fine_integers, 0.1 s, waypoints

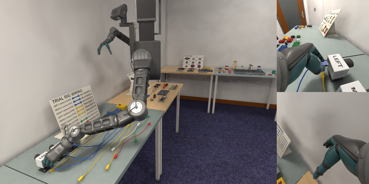R 399 -352 552, 0 0 -100, 100 0 0, 96, tips 15 -12 123, 21 106 124, 4 106 125, -13 107 122. L 551 574 62, 56 -14 -82, -31 -95 -5, 4, tips 9 -36 122, 15 -66 126, 7 -45 62, -10 -44 55. Base. Camera 22 1303 681, 4 -95 -30, -100 -3 -4
39899,-35223,55166,-22207,-22216,-1,9600,1494,-1205,12306,2111,10566,12424,395,10633,12532,-1255,10669,12162,55053,57363,6228,29098,-4934,9339,431,947,-3594,12210,1487,-6587,12645,682,-4463,6235,-984,-4352,5545,0,0,0

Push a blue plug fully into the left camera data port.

39878,-35205,55152,-22208,-22212,1,9600,1492,-1200,12307,2112,10562,12425,393,10631,12533,-1256,10666,12164,54023,57999,5964,29100,-4948,9340,836,933,-3261,12216,1494,-6716,12636,667,-4468,6322,-983,-4356,5537,-16,7,6
